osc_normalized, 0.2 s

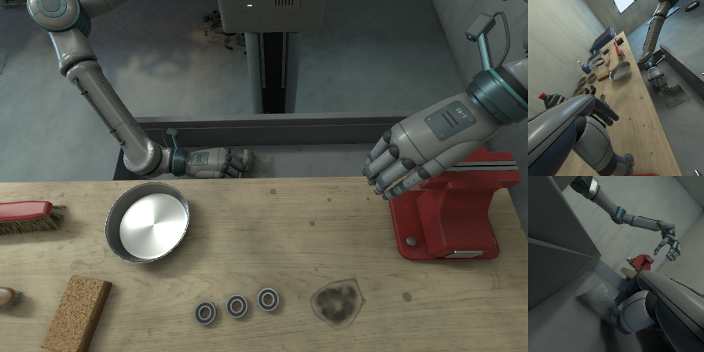R 477 -70 789, -1 61 -79, 0 79 61, 0, tips 19 47 120, 16 61 122, 7 33 71, -8 29 64, -17 31 56. L 597 191 1051, 0 0 -100, -38 93 0, 60, tips 15 -10 122, 21 -85 123, 4 -85 123, -13 -85 119, -28 -87 105. Camera 804 21 1438, -43 -5 -90, -3 100 -4

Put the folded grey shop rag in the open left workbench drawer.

[0.002, -0.080, -0.059, -0.048, 0.009, -0.003, 0.99, 0.000, 0.000, 0.000, 0.000, 0.000, 0.000, 0.000, 0.000, 0.000, 0.000, 0.000, 0.000, 0.000, 0.000, 0.000, 0.000, 0.000, 0.000, 0.000, 0.000, 0.000, -0.29, 0.000, 0.000, 0.000, 0.000, 0.000, 0.000, 0.000, 0.000, 0.000, 0.000, 0.000, 0.000, 0.000, 0.000, 0.000]
